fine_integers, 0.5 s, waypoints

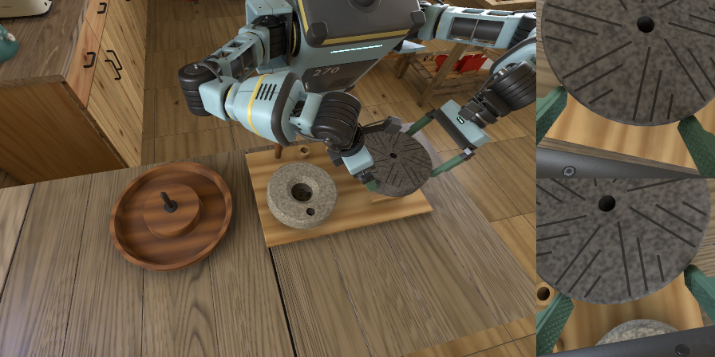R 539 -152 151, -1 54 -84, 100 0 -1, 110. L 540 13 150, -1 -53 -85, -100 0 1, 110. Base. Camera 818 -470 634, -52 17 -84, 26 96 3
53869,-15209,15115,-18971,-18912,-5387,11000,53984,1309,14999,19003,-19020,5366,11000,0,0,0

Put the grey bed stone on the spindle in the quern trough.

53315,-19778,17998,-18752,-18628,-5931,11000,53316,-4838,17934,18705,-18727,5898,11000,-2,1,0
